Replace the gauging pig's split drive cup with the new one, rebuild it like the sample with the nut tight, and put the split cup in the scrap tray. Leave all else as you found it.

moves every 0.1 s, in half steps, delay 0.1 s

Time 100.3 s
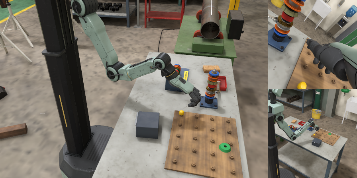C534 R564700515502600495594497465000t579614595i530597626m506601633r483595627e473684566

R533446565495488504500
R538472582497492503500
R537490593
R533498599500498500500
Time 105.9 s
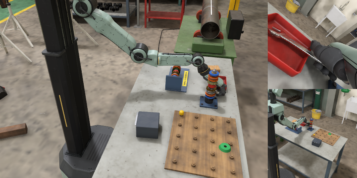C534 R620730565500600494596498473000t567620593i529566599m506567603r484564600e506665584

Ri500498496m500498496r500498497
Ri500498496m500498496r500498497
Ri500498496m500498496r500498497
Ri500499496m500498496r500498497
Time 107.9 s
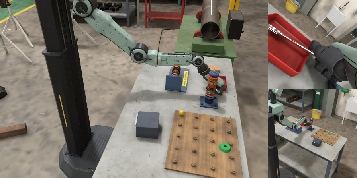C534 R620729565500600494596498472000t567620593i530560580m506560579r484558581e506665584

R501454502504502499500i500500497m500500497r500500497
R500442506508506497500i500500497m500500497r500500497
R501444510514514493500i500500497m500501497r500500497
R502458516521522488500i500500497m500501497r500500497
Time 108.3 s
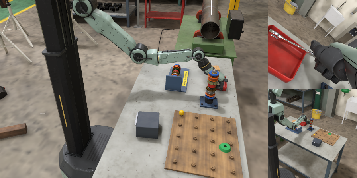C534 R620718567503600500594497467000t567620593i530559577m506559576r484558577e505666584

R502468518525524487500m500501497
R503472520528524488500i500501497m500501497r500500497
R502474518528524488500m500501497
R502476516526524489500i500501497m500501496r500500497
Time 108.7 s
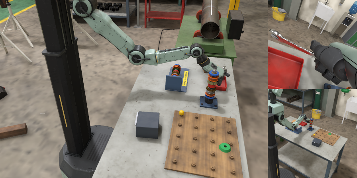C534 R621712572513598516587496451000t567620593i530559575m506558575r484557574e503668584

R502474516526522489500
R500474517528522488500i500501497m500501496r500500497
R500474517528522488500i500501497
R499472515528522488500m500501496
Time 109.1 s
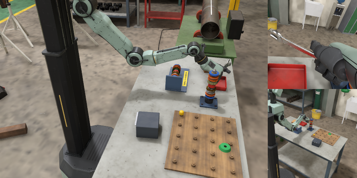C534 R622706577526591532577501436000t567620593i530558573m506557572r484556572e500671585

R497472516528522490500i501501497r500501497
R496474514528522490500m500501496
R496472514528522490500i500501497r500501497
R495472515528520490500i500501497m500501497r500501497
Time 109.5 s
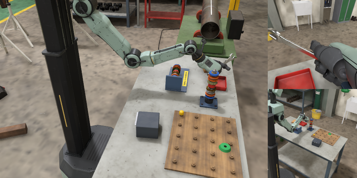C534 R623699580540580544565510425000t567620593i530557572m506555570r484555571e496674585

R494472513529520492500m500501497
R493472511531520491500i500501497m500501497r499501497
R493474511531520491500m500501497
R493474511529520492500i500501497m500501497r500501497
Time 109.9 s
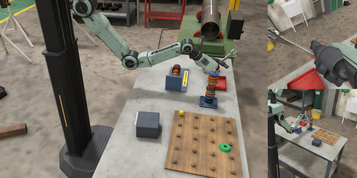C534 R622692584554564555552526418000t567620593i530557570m506554567r483554569e492678586

R491472512529518492500m500501497
R489476510531518491500m500502497r500501497
R490476508532518493500t501500500i500501497
R490476508532518493500t504499501r500501497
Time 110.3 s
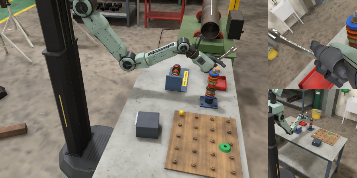C534 R621686586565549559543540419000t567620593i530556570m506554565r484553567e489680586

R487476507532518493500t507497501
R484476510532516495500t509496502
R484478508530516496500t509496502r499501497
R486480507532516495500
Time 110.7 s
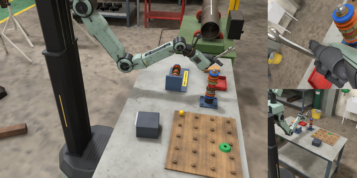C534 R619680588575531559534558426000t575617595i530556569m506553565r484552565e485682587

R485478505532516495500
R483480506532516495500r500501497
R481482507532514495500
R481482507532514495500
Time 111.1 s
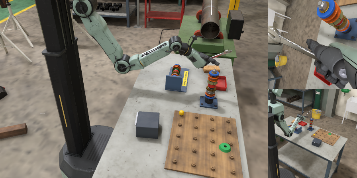C534 R616674589583513554528574439000t579615596i529556569m506553565r484551563e481685587

R480484505533514497500r500501497
R479484505533512497500
R476486504533512497500
R476486504534512499500r500501498
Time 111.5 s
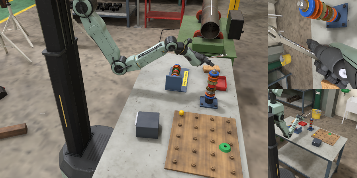C534 R611670589589498546524587457000t579615595i529555568m506553565r484551560e476688588

R477488506535512498500r500501498
R477488506535512498500r500501498
R475488507534512499500r500501498
R475488507534510499500r500501498
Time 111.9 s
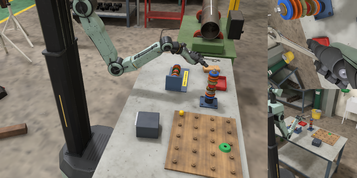C534 R606667589593486534522596481000t579615595i529555568m506553565r484550559e470690589

R475490507532510499500
R479490505529510498500r499501498
R486494503516504498500
R496498501504500501500r500501498
